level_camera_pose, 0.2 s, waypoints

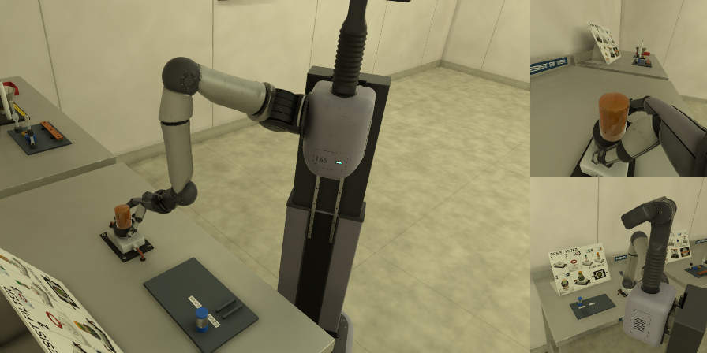R -332 718 888, -56 72 -41, -60 -1 80, 68, tips 13 -1 104, 20 79 105, 5 79 105, -8 34 55. Base. Camera 776, 4 52 85, 100 -7 0
R417680472444572459440499580068t500500500i500500500m500500500r500500500 B500500500

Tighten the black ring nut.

R417680472494572431400500508069r500500499 B500499501
